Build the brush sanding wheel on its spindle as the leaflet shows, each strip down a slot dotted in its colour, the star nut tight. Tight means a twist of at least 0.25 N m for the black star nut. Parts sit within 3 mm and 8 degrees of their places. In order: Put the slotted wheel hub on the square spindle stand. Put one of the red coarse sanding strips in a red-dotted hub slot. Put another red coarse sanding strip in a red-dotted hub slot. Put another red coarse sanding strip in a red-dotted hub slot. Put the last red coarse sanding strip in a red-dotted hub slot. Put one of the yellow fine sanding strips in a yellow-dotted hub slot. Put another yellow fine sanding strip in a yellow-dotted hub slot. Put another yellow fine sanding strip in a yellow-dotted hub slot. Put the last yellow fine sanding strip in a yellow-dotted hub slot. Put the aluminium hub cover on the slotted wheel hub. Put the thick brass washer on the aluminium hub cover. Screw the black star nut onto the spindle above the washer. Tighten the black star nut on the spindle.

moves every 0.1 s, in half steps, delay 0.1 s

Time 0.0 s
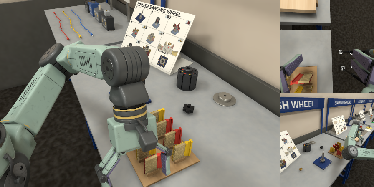C537 R502600308508591460409490459120e439575395

hold
B498502500
B493509502
B487518503
B481527505
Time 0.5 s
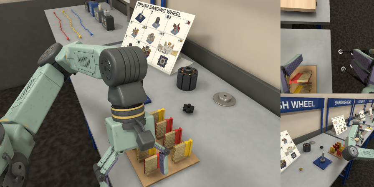C537 R500601309508591460409490459120e438575396

B476533506
B472536507
B471538507
B473537507
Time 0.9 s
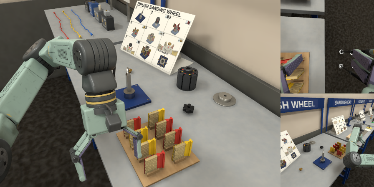C537 R484600320509591460410490457120e422575405

B475534506
B478529505
B484520504
B491512502
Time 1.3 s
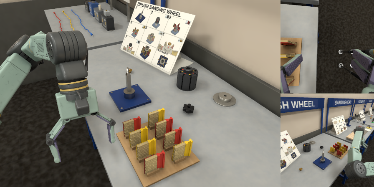C537 R469600330510591460411490456120e404575414

hold
hold
hold
hold
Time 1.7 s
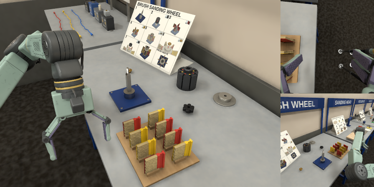C537 R467600331510591460411490456120e401575416

hold
hold
R509492508
R519484519502496500500
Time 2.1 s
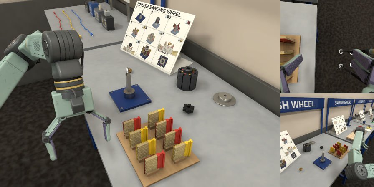C537 R467600332510591460411490456120e401575416

R538486543507484505500
R554494566513472508500
R568498578519456509500
R575500585525444510500
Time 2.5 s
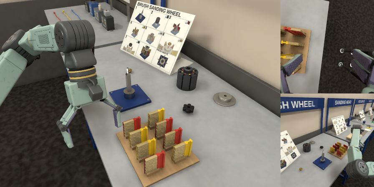C537 R476598342511594467419490443120e402570415

R573502585527438508500e526450478
R575504587528434505500e533464481
R575502585526434500500e541480484
R575498585527432496500e541478482
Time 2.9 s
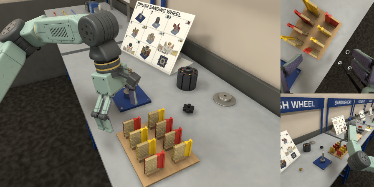C537 R491598360515598490451499413120e406560411

R573498587528432490500e545492485
R573498587527434486500e541488482
R573500587525436484500e543498487
R574500591524436480500e545504487
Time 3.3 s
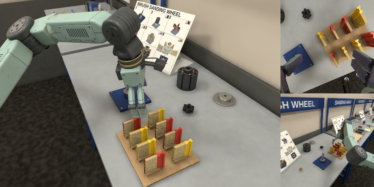C537 R507598378519597516498517401120e415558408

R573502589524438476500e541502486
R572502591523438471500
R571500585522442467500
R573498587522442463500e546522489
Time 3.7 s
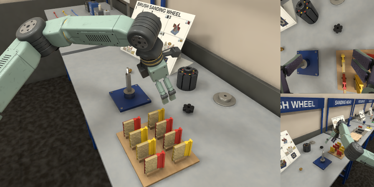C537 R521598396522589540544527414120e424558405

R573500587523444461500e548534492
R569502586521448457500e544528489
R571502585522450453500
R572504583520454451500
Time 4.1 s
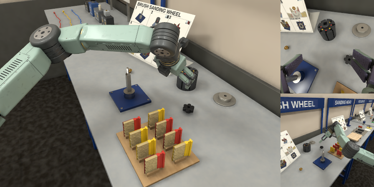C537 R536598414524575561580520443120e434562402

R572512581517462458500
R566518578513472468500
R548522554509486479500
R524526526506496489500
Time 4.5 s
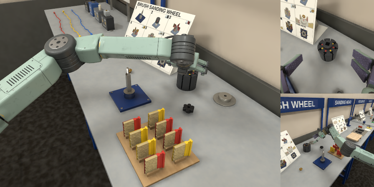C537 R550601431525562574594502467120e444568397

R511518510
hold
hold
hold
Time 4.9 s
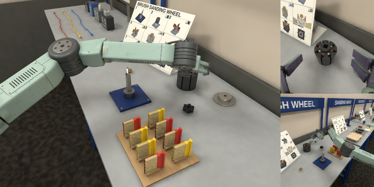C537 R552603433526560576595500468120e446571397

R501512506
R503526517
R509546534
R514560549
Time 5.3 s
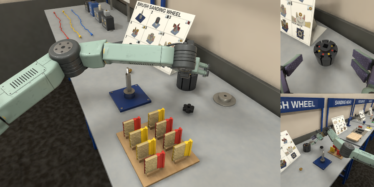C537 R552607435526560576595500467120e446572397

R517568556
R516564551
R512546538
R508530524
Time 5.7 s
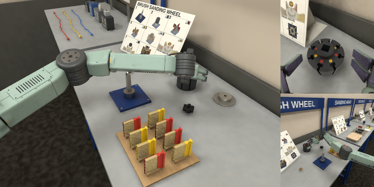C537 R556620446526560576595500468120e449580397

R505514509
hold
hold
R498498500500500500460
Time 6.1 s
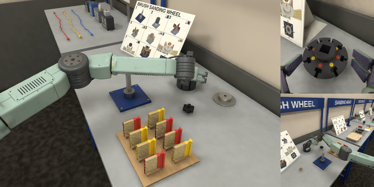C537 R556623448526560576595500467120e450583397

R500500500500500500460
R500500500500500500460
R500500500500500500460
R500500500500500500467
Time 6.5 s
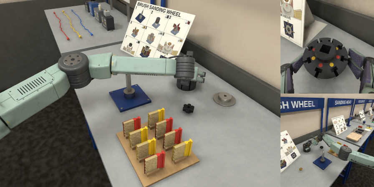C537 R556623448526560576595500467101e450583397

hold
R502500498
hold
hold
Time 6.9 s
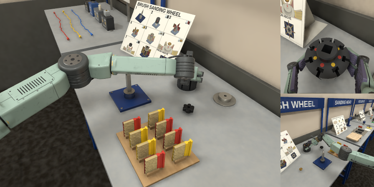C537 R556623448526560576595500467090e450583397

hold
hold
hold
R500486500
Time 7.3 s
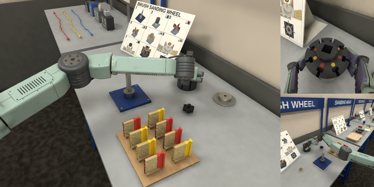C537 R556623448526560576595500467089e450583397

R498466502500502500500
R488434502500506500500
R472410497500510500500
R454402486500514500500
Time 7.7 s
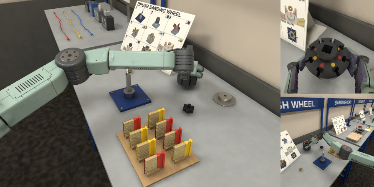C537 R555614448528560575594500465089e448580398

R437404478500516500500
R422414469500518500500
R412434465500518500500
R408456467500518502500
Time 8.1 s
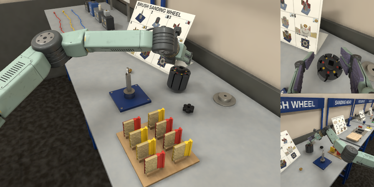C537 R541595443538559571588500453072e431568406

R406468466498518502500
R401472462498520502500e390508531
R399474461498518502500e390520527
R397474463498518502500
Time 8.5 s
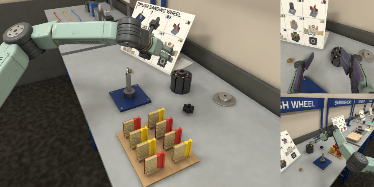C537 R521588435547559565581500441072e408564412

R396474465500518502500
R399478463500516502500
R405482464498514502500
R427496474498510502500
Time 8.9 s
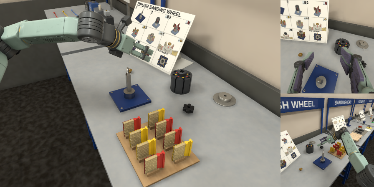C537 R500582427555559559573501432072e384565414

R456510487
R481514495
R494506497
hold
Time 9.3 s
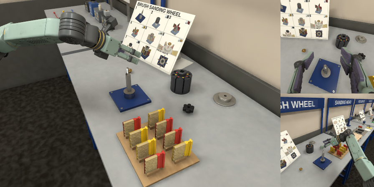C537 R492583424557560557571500429072e373568413

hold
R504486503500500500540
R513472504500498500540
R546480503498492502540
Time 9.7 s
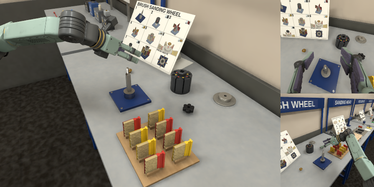C537 R492581425556560557571500430074e373567413

R580502505498484502540
R607520505498478502536
R610524506498476502500e646506499
R611526504500474500500e649520492
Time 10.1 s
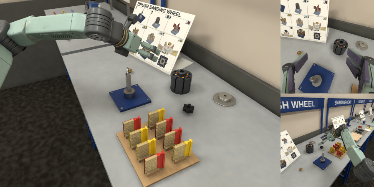C537 R509582426548562562579500438105e391562413

R613534502500474500500
R609542504502474498500
R600552506504474499500
R584570506504476499500
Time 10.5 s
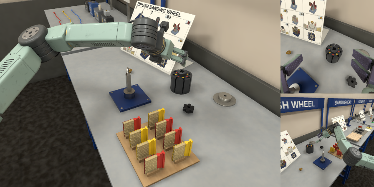C537 R532589427535562570589500455120e421564409

R564580504505478497500
R536572502503486496500
R510550500502494498500
R498528500
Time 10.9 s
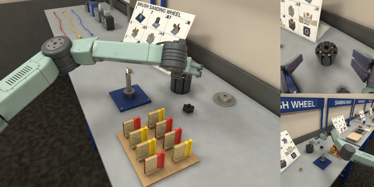C537 R543603427526560575594500467120e439571402

hold
hold
hold
R502508511
R505520521
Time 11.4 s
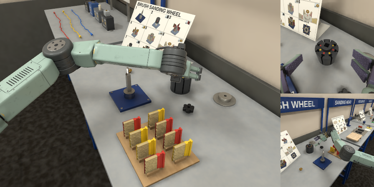C537 R543605427526560576594500467120e439573402

R510540540
R514554551
R516558551
R517554545
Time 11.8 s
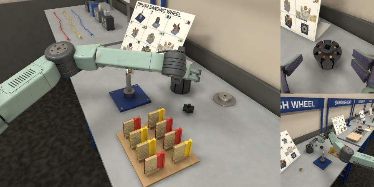C537 R545613435526560576595501467120e440577403

R515542535
R509528522
R504512511
hold
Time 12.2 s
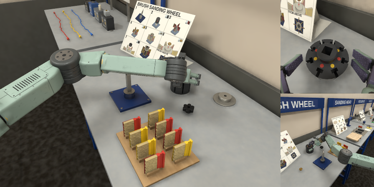C537 R548622442526560576595501467120e442583403

hold
R500500498500500498460
R500500500500500498460
R500500500500500500460
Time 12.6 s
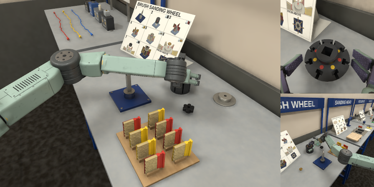C537 R548622443526560576594500467120e442583403

R500500500500500502460
R500500500500500500463
hold
hold
